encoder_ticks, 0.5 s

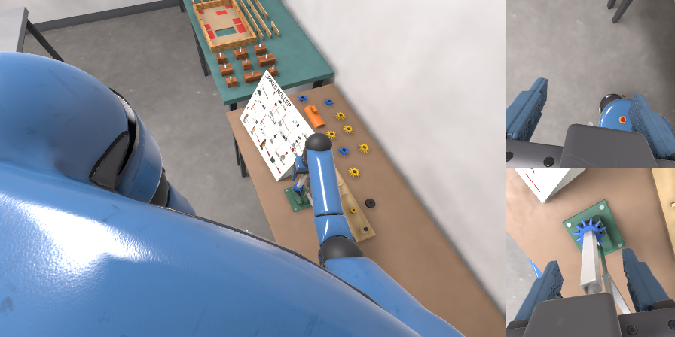R joints -33 24 72 0 -95 -1, 501 51 957, 0 -1 -100, 55 -83 1, 70. L joints 87 -10 128 24 -106 -58, 182 517 1056, 40 15 -91, 34 -94 0, 94. Torso joints 841. Base. Camera 84 33 1747, 39 23 -89, 51 -86 0
1678,2317,2864,2043,962,2035,70,3038,1931,3509,2319,838,1391,94,841,0,0,2048

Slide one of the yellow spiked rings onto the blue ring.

1686,2260,2996,2043,887,2027,74,3039,1931,3510,2320,838,1390,94,841,0,0,2048
